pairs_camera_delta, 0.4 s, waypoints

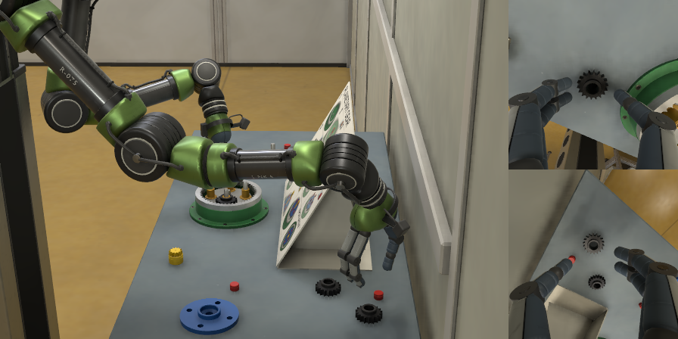R 208 177 1481, 2 92 40, -81 25 -53, 58, tips 0 -38 146, 12 37 147, -12 37 147. L -86 6 2060, 2 92 40, 40 36 -84, 58, tips 0 38 146, 12 -37 147, -12 -37 147. Base. Camera 852, -2 -92 -39

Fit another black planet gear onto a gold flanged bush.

R: position x=+0 y=+0 z=+0 grip=+1 thumb thumb_x=+0 thumb_y=+0 thumb_z=+0 index index_x=+0 index_y=+0 index_z=+0 middle middle_x=+0 middle_y=+0 middle_z=+0 | L: position x=+0 y=+17 z=+8 rotation rx=+0.0 ry=+0.2 rz=+0.1 grip=+1 thumb thumb_x=+0 thumb_y=+0 thumb_z=+0 index index_x=+0 index_y=-1 index_z=+0 middle middle_x=+0 middle_y=+0 middle_z=+0 | base forward=+0 left=+0 turn_left=+0.0
